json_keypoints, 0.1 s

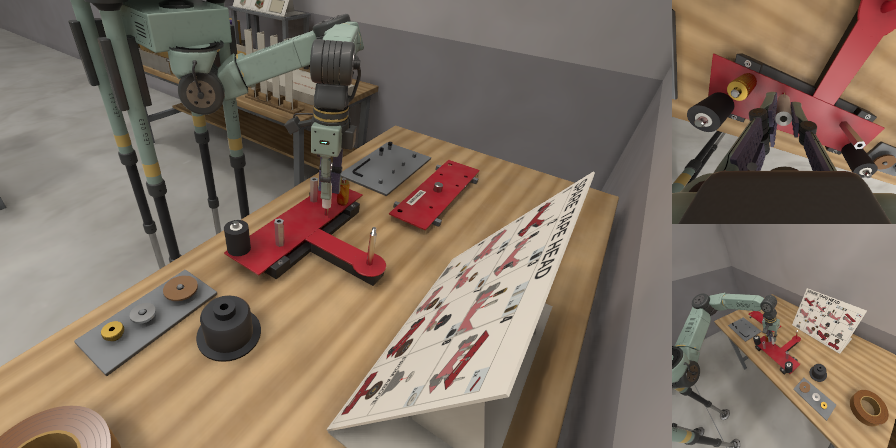R 693 17 100, 0 0 -100, 56 -83 0, 17. Base. Camera 1178 -444 522, -56 56 -61, 68 73 5
{"arm": {"points": [692.4, 17.3, 219.5, 682.4, 32.8, 99.5, 702.9, 2.2, 99.5]}, "base": [0.0, 0.0, 0.000]}

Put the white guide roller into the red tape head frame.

{"arm": {"points": [692.4, 17.4, 214.5, 685.0, 29.0, 94.5, 700.4, 6.0, 94.6]}}
